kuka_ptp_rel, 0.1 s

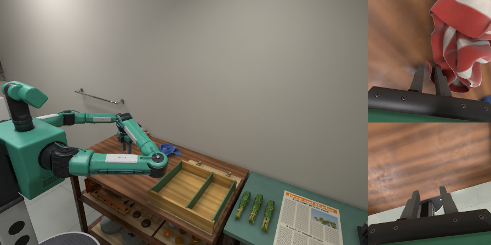R joints 81 56 -67 127 -85 105 -101, 451 -241 201, 0 0 -100, -15 -99 0, 40. L joints 79 15 -88 53 -94 63 -103, 808 72 19, 23 -26 -94, 61 -71 34, 21. Torso joints 601. Base. Camera -362 -1069 912, 80 43 -41, 50 -87 5

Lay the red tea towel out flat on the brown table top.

L: PTP_REL {A1 -0.01, A2 -0.04, A3 0.01, A4 -0.10, A5 0.03, A6 0.03, A7 -0.08}
L: GRIP(10.2)
